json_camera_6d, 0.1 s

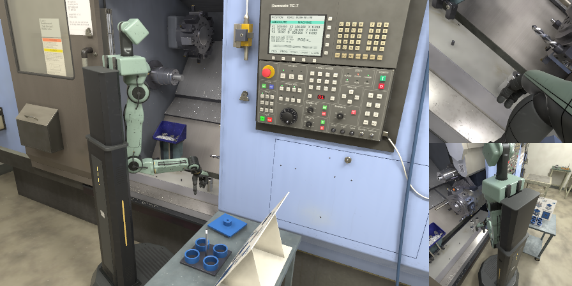R -101 297 2112, -2 94 34, 40 -30 87, 79, tips 20 7 149, 30 105 150, 9 105 149, -13 48 79. Base. Camera 1688, 2 -94 -34
{"arm": {"position": [-0.101, 0.297, 2.112], "rotation": [-0.917, -0.152, 0.370, 0.399, -0.301, 0.866], "gripper": 0.079, "thumb": [0.020, 0.007, 0.149], "index": [0.030, 0.105, 0.150], "middle": [0.009, 0.105, 0.149], "ring": [-0.013, 0.048, 0.079]}, "base": [0.000, 0.000, 0.000]}

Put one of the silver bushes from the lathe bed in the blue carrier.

{"arm": {"position": [-0.090, 0.292, 2.122], "rotation": [-0.861, -0.188, 0.472, 0.508, -0.280, 0.814], "gripper": 0.079, "thumb": [0.020, 0.007, 0.149], "index": [0.030, 0.105, 0.150], "middle": [0.009, 0.105, 0.149], "ring": [-0.013, 0.048, 0.080]}, "base": [0.000, 0.000, -0.001]}
